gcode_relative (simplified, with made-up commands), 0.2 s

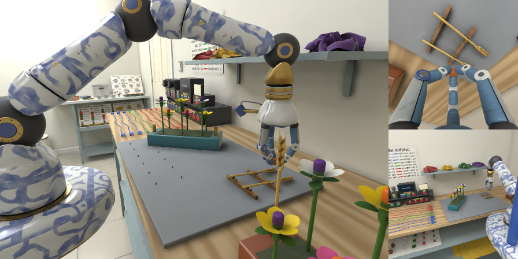R 607 -154 95, 1 -1 -100, 99 11 1, 9, tips 0 -12 146, 11 6 146, -11 7 146. Base. Camera 222 -549 323, 38 88 -28, 92 -40 -3

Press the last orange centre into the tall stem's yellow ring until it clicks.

G91 G1 X-8.8 Y36.8 Z27.3 A0.0 B0.5 C2.7 S0.0
